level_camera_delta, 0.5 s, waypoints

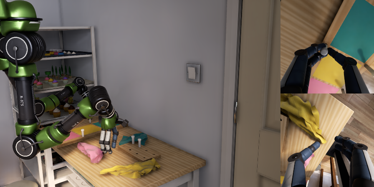R -134 459 1076, 0 100 0, -35 0 -94, 38, tips 0 -28 145, 12 27 146, -12 27 147. L -346 536 1772, 1 99 15, 91 5 -42, 0, tips 0 7 145, 12 -12 146, -12 -6 145. Base. Camera 1383, -1 21 98, 100 3 0

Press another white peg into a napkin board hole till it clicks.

R500500500t500500500i500500500m500499500 L500504500500500500500t500496499i500507497m500500500 B500500500
